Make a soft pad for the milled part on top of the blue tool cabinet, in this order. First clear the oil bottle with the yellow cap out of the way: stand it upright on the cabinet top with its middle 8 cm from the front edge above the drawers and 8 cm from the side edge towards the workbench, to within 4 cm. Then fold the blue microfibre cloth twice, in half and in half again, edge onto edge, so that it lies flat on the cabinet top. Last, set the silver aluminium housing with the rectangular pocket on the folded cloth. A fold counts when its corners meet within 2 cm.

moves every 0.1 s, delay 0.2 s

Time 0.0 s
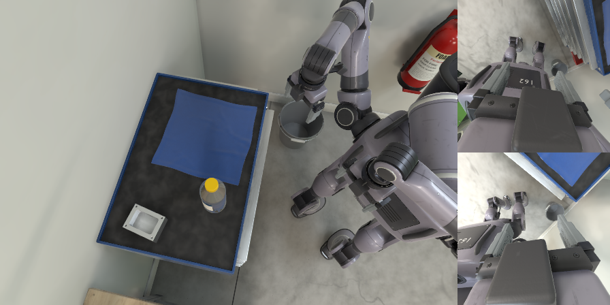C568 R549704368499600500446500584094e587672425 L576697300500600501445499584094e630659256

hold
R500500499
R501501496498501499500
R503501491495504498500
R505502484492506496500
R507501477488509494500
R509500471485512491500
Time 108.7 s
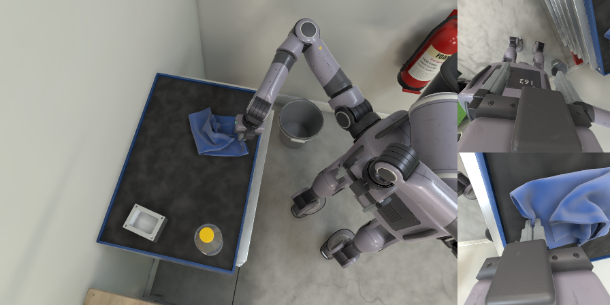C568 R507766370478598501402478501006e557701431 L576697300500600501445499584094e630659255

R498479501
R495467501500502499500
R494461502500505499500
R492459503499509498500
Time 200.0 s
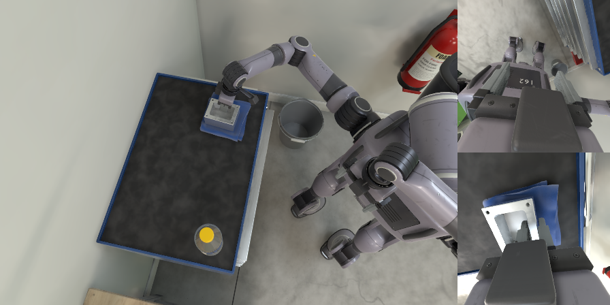C568 R492756398483598505530500595040e557724435 L576697300500600501445499584094e630659255

hold
hold
hold
R502486499
R505473498
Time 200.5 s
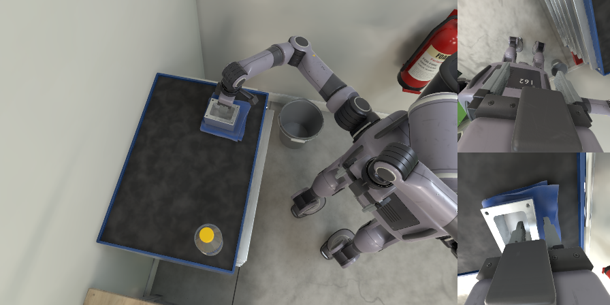C568 R492756398484599505530500595040e557724435 L576697300500600501445499584094e630659255

R508467496500500501500
R510469494501500502500
R512478492501500503500
R513486491501500503500
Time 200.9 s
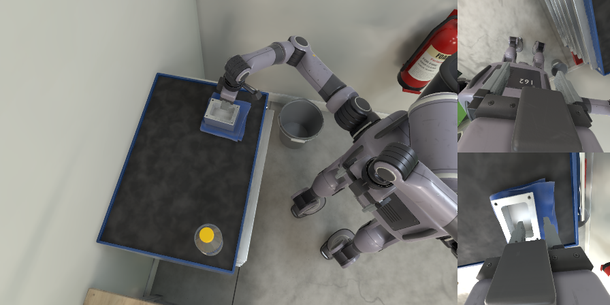C568 R495744396482598506530500595040e555723434 L576697300500600501445499584094e630659255

R513491491502500503500
R513491490502500504500
R513491490501500504500
R511492492501500503500
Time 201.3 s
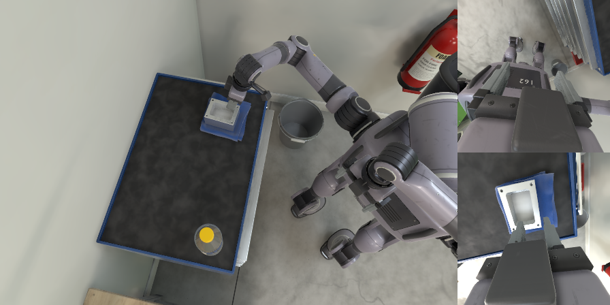C568 R500739392477597508530500595040e555722434 L576697300500600501445499584094e630659255

R508495494501500502500e500497500
R506496495e502494501 Le500499499
R506496496500500501500e503495501
R506496496501500502500e501497500
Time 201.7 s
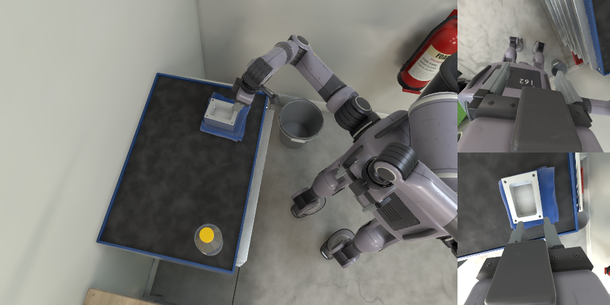C568 R504736389473596509530500595040e555721434 L576697300500600501445499584094e630659255

R506494495e502494501 Le500501500
R506495495500500502500e502494500
R506495494500500501500e502494500
R507494494501500502500e501493500 Le500499499
